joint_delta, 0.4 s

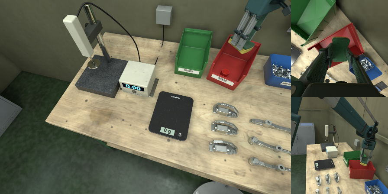R joints 22 23 122 1 91 -20, 761 -298 179, 0 1 -100, -4 -100 -1, 49. Torso joints 180. Camera 449 317 658, 48 -17 -86, -46 -89 -8

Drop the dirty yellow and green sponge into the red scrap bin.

R505548572493497490498
